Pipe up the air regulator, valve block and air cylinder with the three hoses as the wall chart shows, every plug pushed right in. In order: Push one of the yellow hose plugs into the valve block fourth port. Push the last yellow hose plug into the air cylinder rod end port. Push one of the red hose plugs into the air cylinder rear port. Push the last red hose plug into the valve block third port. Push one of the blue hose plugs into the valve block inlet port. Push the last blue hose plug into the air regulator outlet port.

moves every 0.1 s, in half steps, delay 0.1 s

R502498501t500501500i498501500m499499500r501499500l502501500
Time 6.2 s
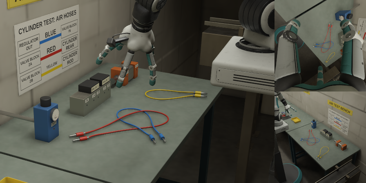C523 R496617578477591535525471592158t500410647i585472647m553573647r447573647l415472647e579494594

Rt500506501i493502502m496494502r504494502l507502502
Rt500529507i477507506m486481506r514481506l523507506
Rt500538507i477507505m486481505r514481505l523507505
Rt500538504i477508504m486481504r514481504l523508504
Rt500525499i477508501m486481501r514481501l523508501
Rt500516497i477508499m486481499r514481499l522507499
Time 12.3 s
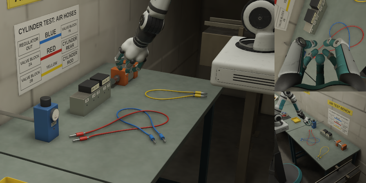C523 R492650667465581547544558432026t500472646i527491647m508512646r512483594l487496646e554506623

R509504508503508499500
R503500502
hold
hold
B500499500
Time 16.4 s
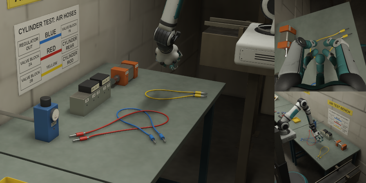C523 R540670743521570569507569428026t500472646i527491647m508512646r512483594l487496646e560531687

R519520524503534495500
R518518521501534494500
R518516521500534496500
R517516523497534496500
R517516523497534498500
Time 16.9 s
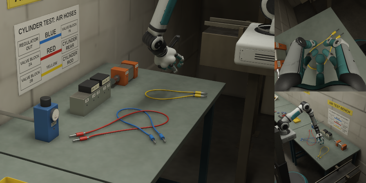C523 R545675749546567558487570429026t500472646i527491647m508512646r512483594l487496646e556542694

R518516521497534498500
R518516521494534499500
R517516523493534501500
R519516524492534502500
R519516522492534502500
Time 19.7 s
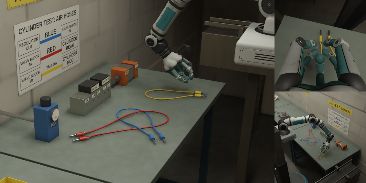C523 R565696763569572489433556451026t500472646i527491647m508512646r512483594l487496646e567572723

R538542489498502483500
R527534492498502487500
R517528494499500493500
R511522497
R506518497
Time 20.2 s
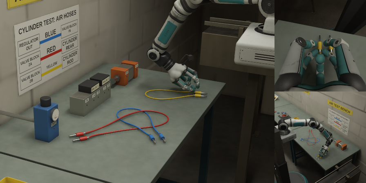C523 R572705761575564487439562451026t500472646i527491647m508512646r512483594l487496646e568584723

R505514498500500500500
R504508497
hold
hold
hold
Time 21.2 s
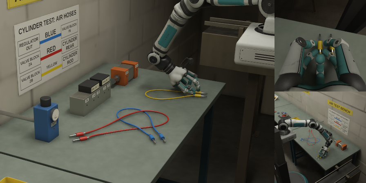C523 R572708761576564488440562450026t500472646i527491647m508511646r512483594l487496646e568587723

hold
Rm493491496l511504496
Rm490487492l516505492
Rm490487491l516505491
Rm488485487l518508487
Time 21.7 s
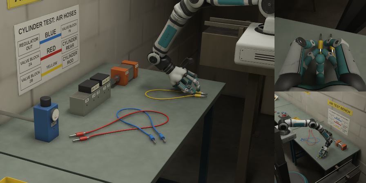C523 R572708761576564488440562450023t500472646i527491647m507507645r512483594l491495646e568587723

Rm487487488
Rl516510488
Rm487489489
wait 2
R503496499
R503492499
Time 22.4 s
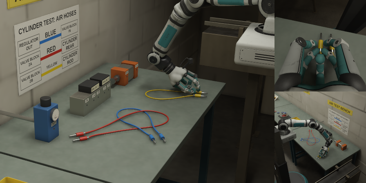C523 R573708761576564488440562450023t500472646i527491647m508506645r512483594l492494645e568586723

R501486498
R501480498
R501468498
R503458499
R501470498
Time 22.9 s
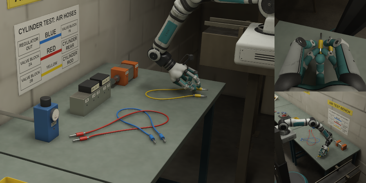C523 R573701761576564488440562450023t500472646i527491647m508506645r512483594l492494645e567579723

R501490498
hold
hold
R496482495500494500500
R489466491499484502500
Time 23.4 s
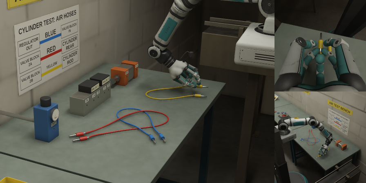C523 R572699761576564490441562449023t500472646i527491647m508506645r512483594l492494645e567577723

R481454489501476503500
R480450486501470503500
R477452485499466502500
R475458484499464502500
R473464483499464502500
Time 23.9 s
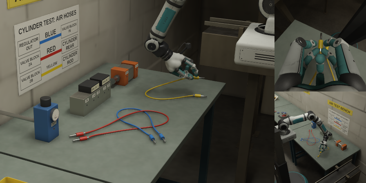C523 R566687758574566512456561433023t500472646i527491647m508506645r512483594l492494645e562560714

R471468482500466500500
R471474482500466500500
R470480481499464502500
R470484481501464503500
R470488481501466503500
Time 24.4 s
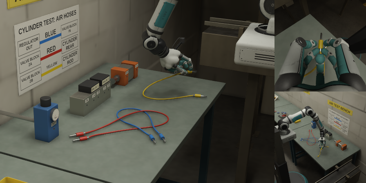C523 R557680754565567536481560422023t500472646i527491647m508506645r512483594l492494645e558549704

R470490481499466502500
R469492482499464502500
R471494482500464500500
R471494482500464500500
R471494482499464502500
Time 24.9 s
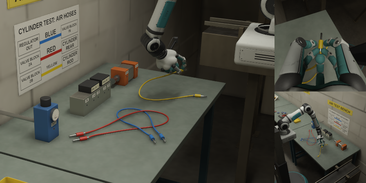C523 R547679749549568555508560420023t500472646i527491647m508506645r512483594l492494645e556544695

R473496483499466502500
R472496484500466500500
R472498484500464500500
R475498484500464500500
R475498484500464500500
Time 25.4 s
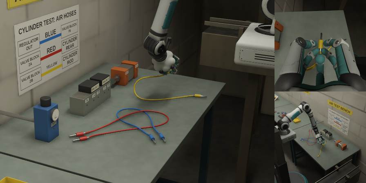C523 R538678744528568568534559427023t500472646i527491647m508506645r512483594l492494645e555540688

R474498485502464501500
R474500485502464501500
R475500484500466500500
R474500485499466502500
R474500485501464503500
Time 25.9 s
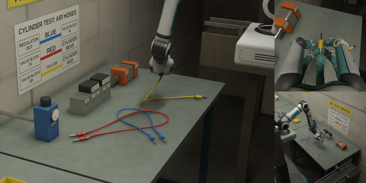C523 R530678740503567574556560443023t500472646i527491647m508506645r512483594l492494645e554538685

R474502485502464501500
R472502484502464501500
R474502485500464500500
R473504487500464500500
R472506489502464501500
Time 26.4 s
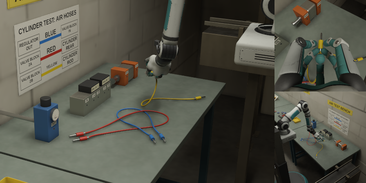C523 R521679736478567571573560466023t500472646i527491647m508506645r512483594l492494645e554538684

R470506488501466503500
R471506486501466503500
R471510486502464501500
R472512489502464501500
R471516491501464503500
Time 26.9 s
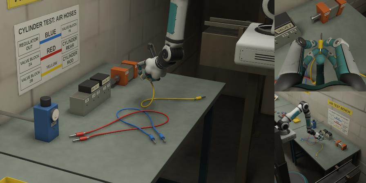C523 R511682731455565561579561493023t500472646i527491647m508506645r512483594l492494645e554541688

R469520490499464502500
R471526491499464502500
R470528492501464503500
R471534495499464502500
R471536495499464502500
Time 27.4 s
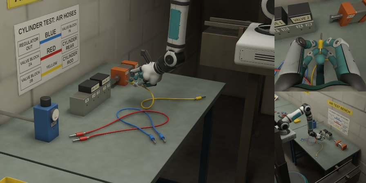C523 R501690728436565542576562520023t500472646i527491647m508506645r512483594l492494645e554549695

R474532497499470502500
R477528501500478500500
R482522504500486500500
R486518504
R494510503
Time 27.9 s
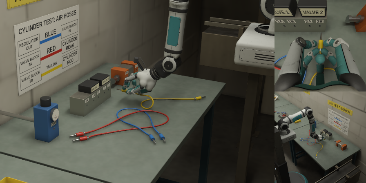C523 R495698728430565530571562533023t500472646i527491647m508506645r512483593l492494645e553557701

hold
hold
hold
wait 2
R490500506500494500500
R477502512498488499500
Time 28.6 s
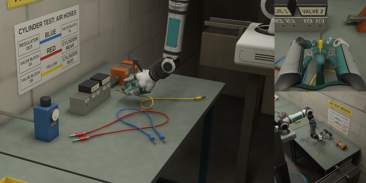C523 R494698728430565529571562534023t500472646i527491647m508506645r512483593l492494645e554558701

R473502515499490497500
R474500513501494498500
R479498509500496500500
R486496508
R489496508
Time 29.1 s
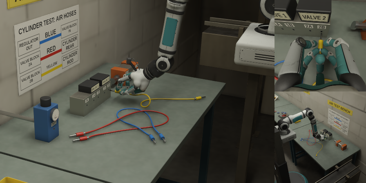C523 R487699731429566524569561539023t500472646i527491647m507506645r512483593l492494645e554559703

R487498507
R485496506
R487494507
R486492508
R483492509
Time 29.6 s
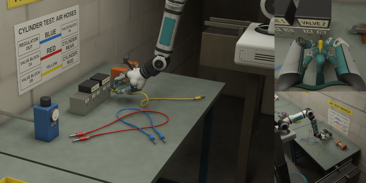C523 R483699733429566524569561538023t500472646i527491647m507507645r512483593l491495645e554560702

R479492509
R481492510
R480488512
R475488511
R472492514
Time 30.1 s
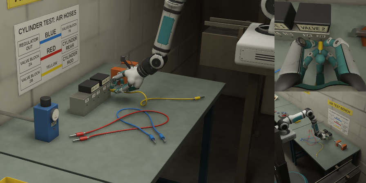C523 R481698734429567524570560538024t500472646i527491647m503510645r512483593l489498646e554560702

R469496515
R478500511
hold
hold
hold
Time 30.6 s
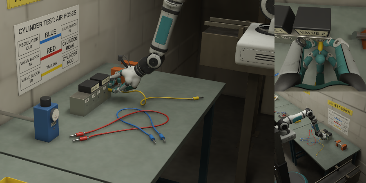C523 R478698735429567524570561538024t500472646i527491647m504510645r512483593l489498646e553561702

R493498505
R499502502
R505504498
R510502499
R511502497
R511500497
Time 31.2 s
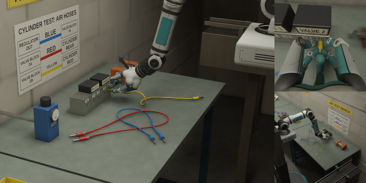C523 R479699734429566524569561538023t500472646i527491647m507507645r512483593l492494645e553561702

Rl515511489
hold
hold
Rm506508501l491497501
hold
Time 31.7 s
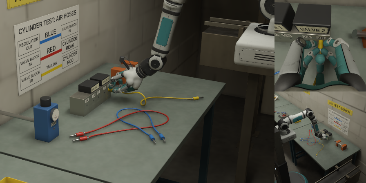C523 R480699734428565524569561539023t500472646i527491647m508506644r512483593l493494645e553561702

Rm506508501l491497501
Rm503505501l493499501
Rm498500501l499502501
Rm496498501l501503501
Rl503503501
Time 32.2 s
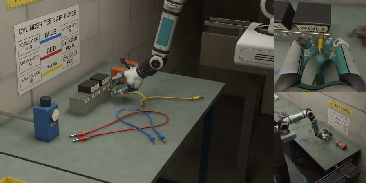C523 R480699734429566524569561538028t500472646i527491647m511513646r512483593l484493647e553561702

hold
Rl502502500
hold
hold
R512490495m499500501
R523482492
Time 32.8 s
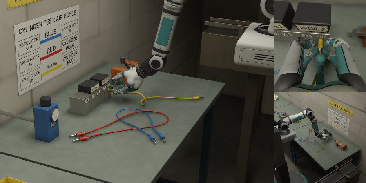C523 R481698733429566524569561538026t500472646i527491647m509511646r512483593l487496647e554560702

R529476493500504500500
R531470494500510500500
R530466492500520500500
R530462492500530500500
R531462494500534500500
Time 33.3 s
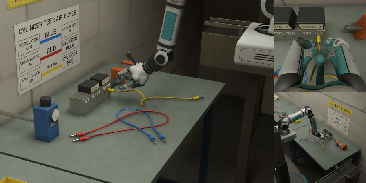C523 R489690732433566534574561528026t500472646i527491647m508511647r512483593l487496647e554550698

R531466494500536500500
R532470495500536500500
R531474497500536500500
R531478499500538500500
R533482498501538498500
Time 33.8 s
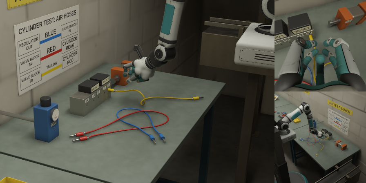C523 R498683731448566555579561501026t500472646i527491647m508511647r512483593l487496647e553542688

R533486498501538498500
R534490501500536500500
R533490503500536500500
R533490503498538499500
R531492502498538499500
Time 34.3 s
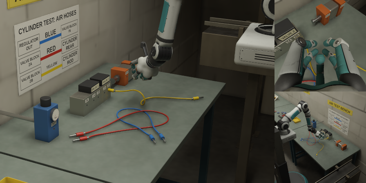C523 R508680732470566569575561473026t500472646i527491647m508511647r512483593l487496647e552540681

R531496502499536497500
R531496502499536497500
R533496503500536500500
R532498504500536500500
R532498504500538500500
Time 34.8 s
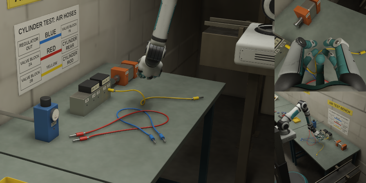C523 R517679733496567574561560449026t500472646i527491647m508511647r512483593l487496647e551540678

R530498503498538499500
R532498504498536499500
R532500504500536500500
R534502505500536500500
R534502505500536500500
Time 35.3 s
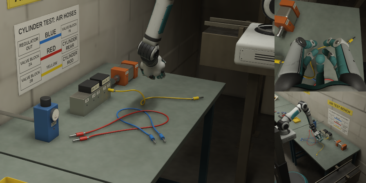C523 R526679733522568570540560430026t500472646i527491647m508511647r512483593l487496647e550543679

R534502505500536500500
R534502505500536500500
R534504505500536500500
R534508505501536498500
R536510506501536498500
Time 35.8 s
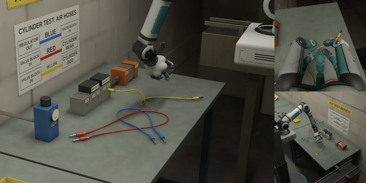C523 R535681734545567559514560421026t500472646i527491647m508511647r512483593l487496647e550547683

R536512504501536498500
R536516504501536498500
R534522505501536498500
R534526505501536498500
R535530504501536498500
